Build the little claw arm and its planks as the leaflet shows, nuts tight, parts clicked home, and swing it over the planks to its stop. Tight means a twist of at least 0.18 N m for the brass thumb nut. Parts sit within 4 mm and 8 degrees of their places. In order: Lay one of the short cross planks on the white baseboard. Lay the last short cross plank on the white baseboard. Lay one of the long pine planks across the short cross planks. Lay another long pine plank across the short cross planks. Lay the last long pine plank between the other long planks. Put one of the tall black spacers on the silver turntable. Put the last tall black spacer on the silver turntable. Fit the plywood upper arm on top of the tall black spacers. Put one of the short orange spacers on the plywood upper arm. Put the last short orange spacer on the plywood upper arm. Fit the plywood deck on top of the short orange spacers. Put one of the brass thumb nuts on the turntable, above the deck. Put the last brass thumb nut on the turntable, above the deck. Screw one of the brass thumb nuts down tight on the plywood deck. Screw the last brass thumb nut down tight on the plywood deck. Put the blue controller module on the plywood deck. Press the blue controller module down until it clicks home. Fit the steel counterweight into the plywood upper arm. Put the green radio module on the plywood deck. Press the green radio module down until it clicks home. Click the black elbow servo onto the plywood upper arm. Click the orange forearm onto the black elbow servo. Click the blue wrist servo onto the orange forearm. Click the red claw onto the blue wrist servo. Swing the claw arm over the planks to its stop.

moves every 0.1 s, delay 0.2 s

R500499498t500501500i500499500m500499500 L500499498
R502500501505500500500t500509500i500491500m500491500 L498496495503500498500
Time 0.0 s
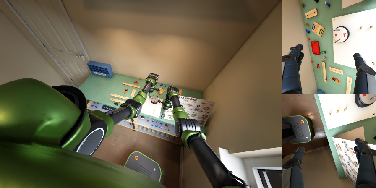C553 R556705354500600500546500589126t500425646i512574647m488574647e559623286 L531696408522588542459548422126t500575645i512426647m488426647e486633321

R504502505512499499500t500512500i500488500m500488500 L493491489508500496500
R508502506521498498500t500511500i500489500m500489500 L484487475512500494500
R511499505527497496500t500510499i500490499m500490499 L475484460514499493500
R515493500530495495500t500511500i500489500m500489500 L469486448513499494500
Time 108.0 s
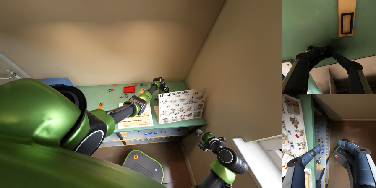C553 R596668283513597522521519404041t500470645i512528647m488529647e538655198 L556702392500600500598500482011t500514646i512487647m488485647e493627324

Lt500493497
Li500504499m500504499
L500499499i500504499
hold
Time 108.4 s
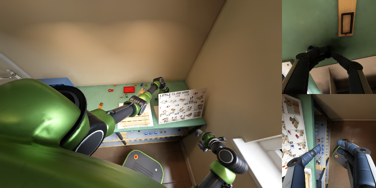C553 R596668283513597522521519404041t500470645i512528647m488529647e538655198 L556703392500600500598500482010t500513645i512487646m488485646e493627324

hold
hold
L499484499500499500500
L499468499500496500500
L499450499500492500500
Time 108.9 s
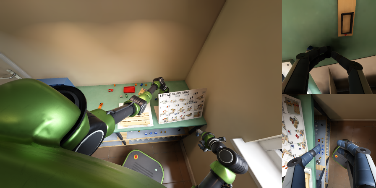C553 R596668283513597522521519404041t500470645i512528647m488529647e538655198 L556702392500600500598500482010t500513645i512487647m488485647e493628324

L499441499500489500500
L498436498500487501500
L496436497500485501500
L486440494500485501500
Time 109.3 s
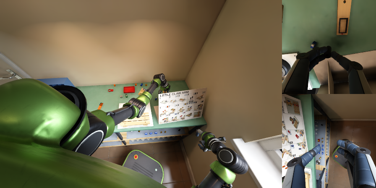C553 R596668283513597522521519404041t500470645i512528647m488529647e538655198 L556686393501600500600499492010t500513645i512487647m488485647e492631320

L474446490500485500500
L459457485500485500500
L449470480499485500500
L442482478499485500500
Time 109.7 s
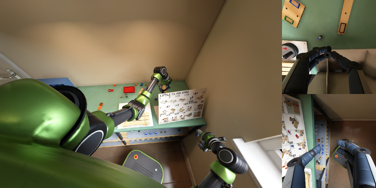C553 R596668283513597522521519404041t500470645i512528647m488529647e538655198 L550666390500600501600500510009t500513645i512487647m488485647e488636317

L440491477499485500500
L438497477499485501500
L438499476499485501500t500496499i500505498m500505498
L438500476500486501500
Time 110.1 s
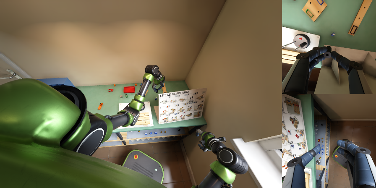C553 R596668283513597522521519404041t500470645i512528647m488529647e539655198 L532659383501600500596499527009t500513645i512487647m488485647e478644309

L438501476500486501500
L438501477500485501500
L440503477499486501500
L449506481499488501500
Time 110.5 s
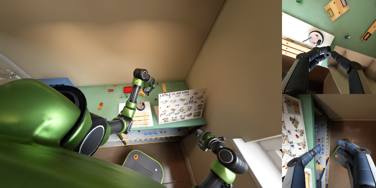C553 R596668283513597522521519404041t500470645i512528647m488529647e539655198 L511659375501600501590499544010t500513645i512488646m488485646e468651298

L461509485499491501500
L477507491
L490504495
hold
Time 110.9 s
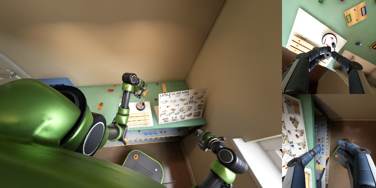C553 R597668283513597522521519404041t500470645i512528647m488529647e539655198 L494661369500600500583500556010t500513645i512488646m488485646e463654290

hold
hold
L500507500
L500513500499499501500
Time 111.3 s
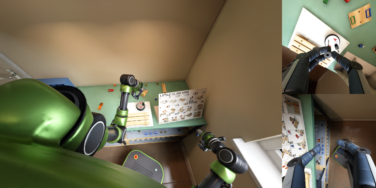C553 R596668283513597522521519404041t500470645i512528647m488529647e539655198 L493662369500600500583500556010t500513645i512488646m488485646e462654289

L500516500
L500512500
hold
hold
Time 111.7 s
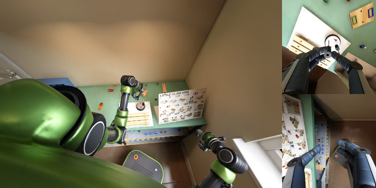C553 R597668283513597522521519404041t500470645i512528647m488529647e539655198 L493666369499600499582502557010t500513645i512488646m488485646e462655288

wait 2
L500500499
L500502498501501499500
L500504498
L499504499
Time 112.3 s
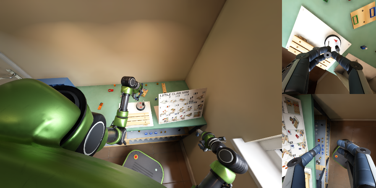C553 R597668283513597522521519404041t500470645i512528647m488529647e539655198 L493667369499600499582502557010t500513645i512488646m488485646e462655287

L499504499
L500504499
L500504499
hold
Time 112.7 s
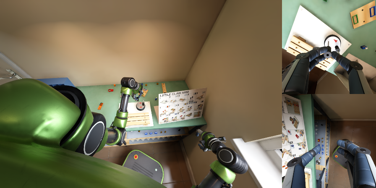C553 R597668283513597522521519404041t500470645i512528647m488529647e539655198 L493669369500600499583501556010t500513645i512488646m488485646e462655286

hold
hold
L500512499
L500524499
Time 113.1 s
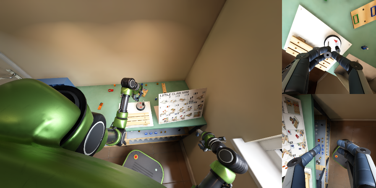C553 R597668283513597522521519404041t500470645i512528647m488529647e539655198 L493670369500600499583501556010t500513645i512488646m488485646e462655286

L500534499
L499535499
L499536499
L499535499
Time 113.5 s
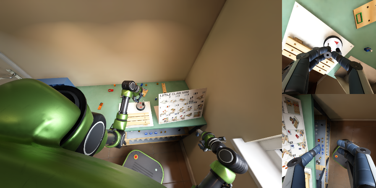C553 R597668283513597522521519404041t500470645i512528647m488529647e539655198 L493680369500600499583501556009t500513645i512488646m488485646e461656282

L500527499
L500516499
L500506499
hold
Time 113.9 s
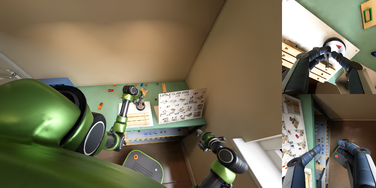C553 R597668283513597522521519404041t500470645i512528647m488529647e539655198 L493690369500600499583501556009t500513645i512488646m488485646e460657278

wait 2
Lt500497499i500502499m500502499
Lt500501500i500501500m500501500
Lt500502500i500498500m500498500
Lt500503500i500497500m500497500
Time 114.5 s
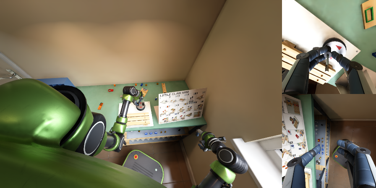C553 R597668283513597522521519404041t500470645i512528647m488529647e539655198 L493690369500600499583501556010t500513645i512488646m488485646e460657278

Lt500503500i500496500m500496500
Lt500507500i500492500m500493500
Lm500495500
Lt500505500m500497500
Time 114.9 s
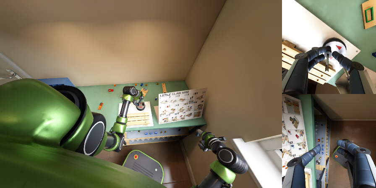C553 R597668283513597522521519404041t500470645i512528647m488529647e539655198 L493690369500600499583501556019t500518646i512483646m488481646e460657278

hold
hold
L500492499
L499477499
L495461499502500500500t500508500i500491500m500492500
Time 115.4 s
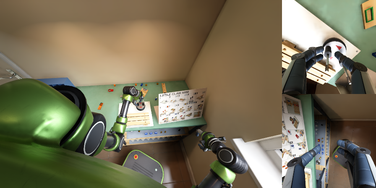C553 R597668283513597522521519404041t500470645i512528647m488529647e539655198 L493690369500600499583501556027t500523646i512479646m488478646e460657278

L487449498504500501500t500515500i500484500m500485500
L475449496505500502500i500486500
L460457495506500503500m500491500
L448469493507500503500
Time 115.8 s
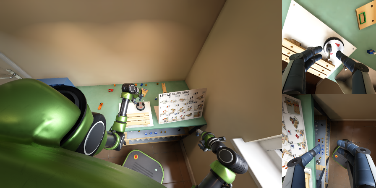C553 R596668283513597522521519404041t500470645i512528647m488529647e539655198 L490677369499600502583499556046t500532646i512469647m488469646e460656280

L441481493507500504500
L438489493507500504500
L436495493506500504500
L436498492507500503500
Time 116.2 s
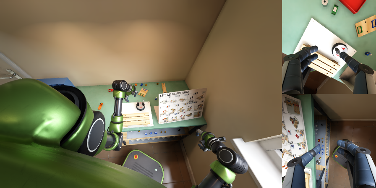C553 R597668283513597522521519404041t500470645i512528647m488529647e539655198 L476667367496599510583497556057t500538646i512464646m488463646e458657278

L436500492507500503500
L436500492507500503500
L436500492507499504500
L436500492507499504500
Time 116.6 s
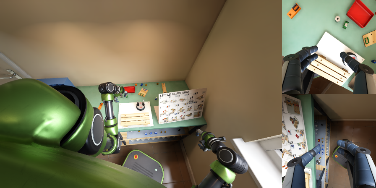C553 R597668283513597522521519404041t500470645i512528647m488529647e539655198 L451666365493598519583495556057t500538646i512464646m488463646e456657272

L436500492507500504500
L441499493506500503500
L450499494505500503500
L465499495
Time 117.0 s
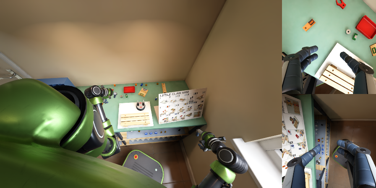C553 R597668283513597522521519404041t500470645i512528647m488529647e539655198 L429666363489596527583494556057t500538646i512464646m488463646e454657272

L482500497502500502500
hold
L500499499
hold
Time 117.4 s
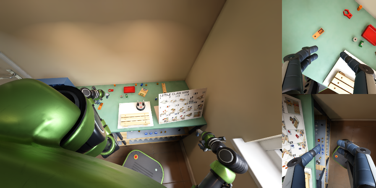C553 R597668283513597522521519404041t500470645i512528647m488529647e539655198 L418666362487594531583493555057t500538646i512464646m488463646e453657273

L500499499
B501500496
B502498484
B504497467
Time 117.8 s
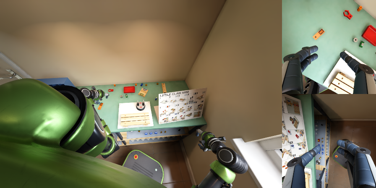C553 R597668283513597522521519404041t500470645i512528647m488529647e539655198 L418666362487594531583494555057t500538646i512464646m488463646e453657273

B507495451
B509494440
B510493433
B509493430
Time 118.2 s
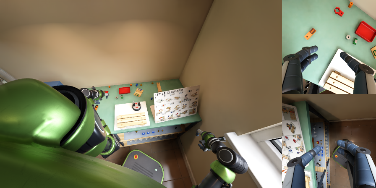C553 R597668284513597522521519404041t500470645i512528647m488529647e540655198 L418666362487594531583493555057t500538646i512464646m488463646e455657274

B509493433
B508494441
B507495453
B504497469
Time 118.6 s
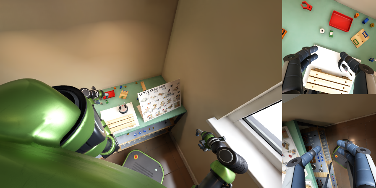C553 R597668283513597522521519404041t500470645i512528647m488529647e539655197 L417666362487594531583494555057t500538646i512464646m488463646e454657274

B502498485
B502500488
B505502477
B509504460
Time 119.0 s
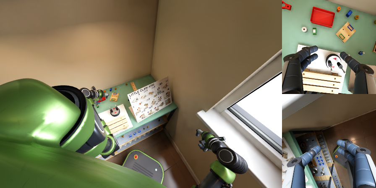C553 R596668283513597522521519404041t500470645i512528647m488529647e539655198 L417666361487594531583494555057t500538646i512464646m488463646e452657273

B513505446
B515505436
B516505431
B516505431
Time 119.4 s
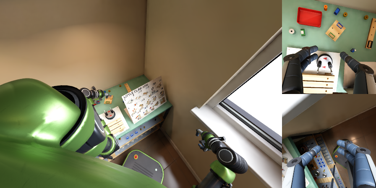C553 R597668284513597522521519404041t500470645i512528647m488529647e539655199 L418666362487594531583493555057t500538646i512464646m488463646e454657275

B515505436
B512504446
B509503460
B505502476
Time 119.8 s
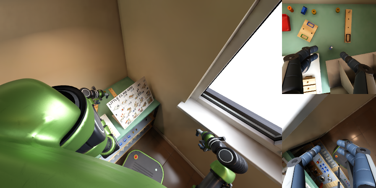C553 R597668283513597522521519404041t500470645i512528647m488529647e539655198 L417667362487594531583494555057t500538646i512464646m488463646e453657274

hold
hold
hold
hold
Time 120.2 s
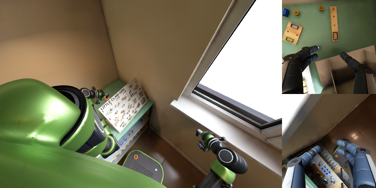C553 R596668283513597522521519404041t500470645i512528647m488529647e539655198 L417666361487594531583494555057t500538646i512464646m488463646e452657272

hold
L499500505501506505500
L498500511501512511500
L497499516502518517500
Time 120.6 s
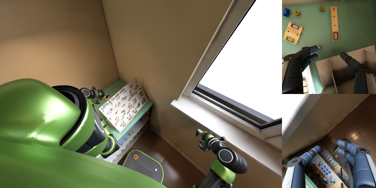C553 R597668283513597522521519404041t500470645i512528647m488529647e539655198 L417666362487594531583494555057t500538646i512464646m488463646e452657273

L497499519502522521500
L497499521502524522500
L497499521502525523500
L498499520501525523500
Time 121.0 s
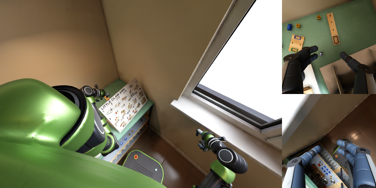C553 R597668283513597522521519404041t500470645i512528647m488529647e539655198 L416667368475590537593511536057t500538646i512464646m488463646e451657276

L499500518500525523500
L499499517500525522500
L499500516499525522500
L499500515498525522500
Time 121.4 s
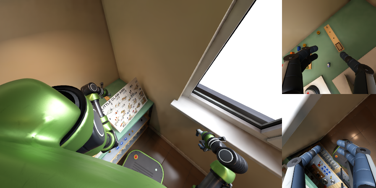C553 R597668283513597522521519404041t500470645i512528647m488529647e539655198 L415666375464581547593536508057t500538646i512464646m488463646e451656280

L500500514497525522500
L501499513497525522500
L501499513496525522500
L501499512495524522500
